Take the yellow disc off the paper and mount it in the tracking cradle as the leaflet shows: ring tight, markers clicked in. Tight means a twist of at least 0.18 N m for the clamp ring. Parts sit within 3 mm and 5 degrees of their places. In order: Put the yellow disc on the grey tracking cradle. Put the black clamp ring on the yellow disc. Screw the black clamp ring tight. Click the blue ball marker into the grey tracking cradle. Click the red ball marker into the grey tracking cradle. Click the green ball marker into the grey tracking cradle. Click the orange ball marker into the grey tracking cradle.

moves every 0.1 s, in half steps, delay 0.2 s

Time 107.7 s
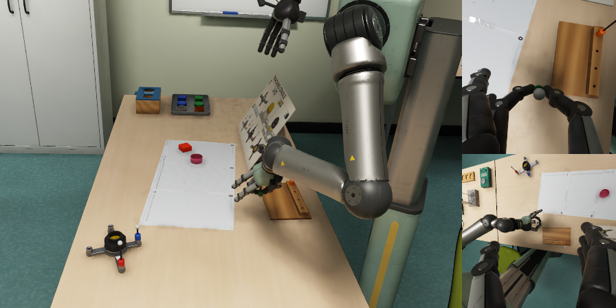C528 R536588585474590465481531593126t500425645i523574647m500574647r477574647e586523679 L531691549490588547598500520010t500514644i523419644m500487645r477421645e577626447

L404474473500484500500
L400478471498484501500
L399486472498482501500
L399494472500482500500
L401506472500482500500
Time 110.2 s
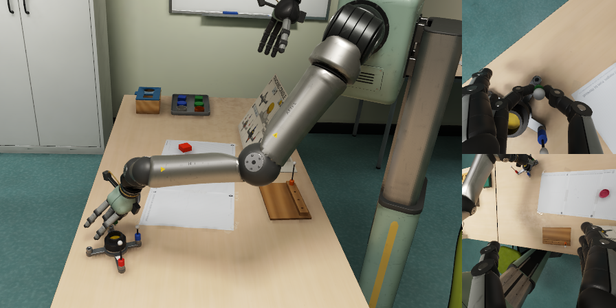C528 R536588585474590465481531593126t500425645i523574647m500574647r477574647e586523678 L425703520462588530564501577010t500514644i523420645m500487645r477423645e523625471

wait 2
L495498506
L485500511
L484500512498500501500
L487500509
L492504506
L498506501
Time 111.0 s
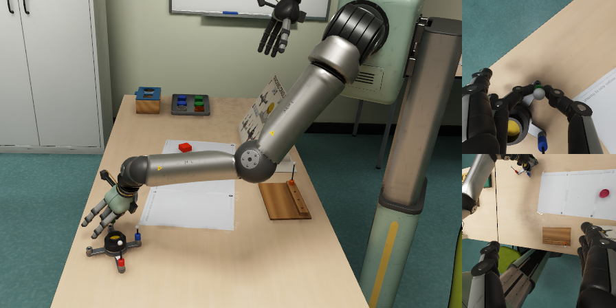C528 R536588585474590465481531593126t500425645i523574647m500574647r477574647e586523678 L423704521462588530564502577010t500514644i523420645m500487645r477423645e521624474

L503512500
L503514500
L503514500
L504518502
L502514503
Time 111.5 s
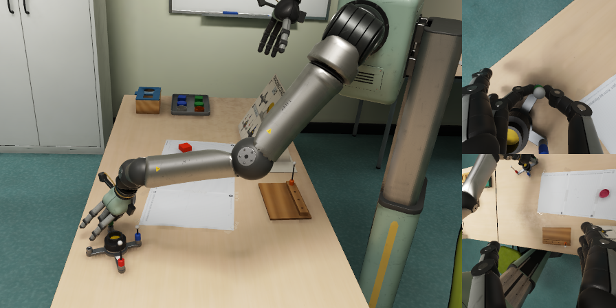C528 R536587585474590465480531593126t500425645i523574647m500574647r477574647e586523678 L421706522462588529564502577010t500514644i523420645m500486645r477423645e520624476

L504516502
L504516502500500500500
hold
L506504501
L506494501
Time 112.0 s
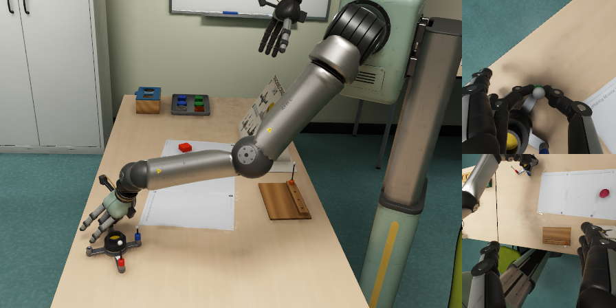C528 R537587585474590465480531593126t500425645i523574647m500574647r477574647e586523679 L421709522461587530564503577010t500514643i523420645m500486645r477423645e519624477

L504490502
L504488502
Li500502500m500534480
hold
hold
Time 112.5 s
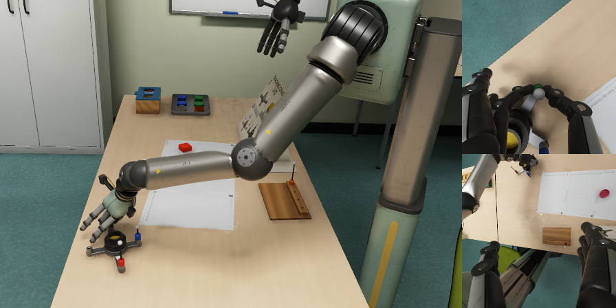C528 R536588585474590465481531593126t500425645i523574647m500574647r477574647e586523678 L421708522462588529564503577010t500514644i523420645m500486646r477423645e520624476

hold
L501496502t500484493m500527486
L501498502t500494498m500510496
Lt500501500m500500501
L503492500m500499500
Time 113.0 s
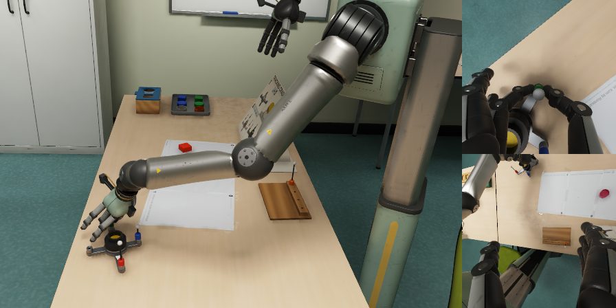C528 R536588585474590465481531593126t500425645i523574647m500574647r477574647e586523678 L421708522462587529564502577010t500514644i523422645m500486646r477423645e520624476

L508476497e501496484
L516458491t500501499m500500499e509496471
L528436485t500503500i500496498m500498499r500495498
L540416484t500507500i500486493m500494500r500488494
L561420496t500507501i500484491r500482490
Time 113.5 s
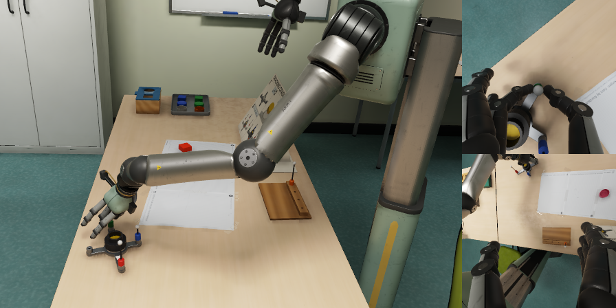C528 R536588585474590465481531593126t500425645i523574647m500574647r477574647e586523679 L422703521461587529564503577013t500516644i523422645m500485646r477423645e521624473

L580436512500504500500i500482489m500496501
L593464529500512500500i500488491r500489492
L598488540499520498500i500492493r500491493e541510478
L598504548499522498500i500497497m500499500e540510484
L597510549502518499500i500496496e542514490
